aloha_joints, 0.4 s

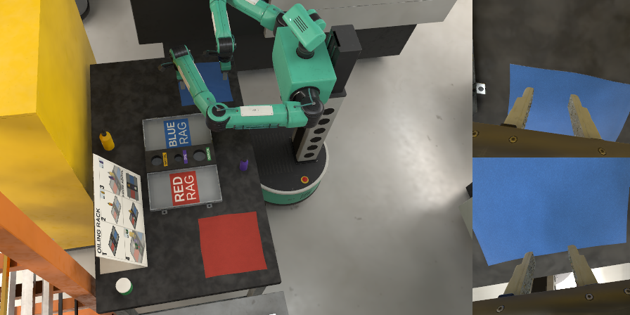R joints 93 47 -92 137 -88 89 -90, 382 -158 65, -1 0 -100, -1 -100 0, 46. L joints 93 1 -89 74 -88 92 -107, 599 -111 87, 0 1 -100, 0 -100 -1, 48. Torso joints 557. Base. Camera 643 1214 1842, -12 -44 -89, -99 16 6
[1.621, 0.019, -1.559, 1.298, -1.527, 1.602, -1.864, 0.44, 1.622, 0.814, -1.599, 2.383, -1.535, 1.551, -1.566, 0.42, 0.557, 0.000, 0.000, 0.000]

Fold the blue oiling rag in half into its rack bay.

[1.572, -0.100, -1.591, 1.171, -1.566, 1.551, -1.873, 0.40, 1.591, 0.822, -1.620, 2.396, -1.582, 1.536, -1.560, 0.42, 0.557, 0.000, 0.000, 0.000]
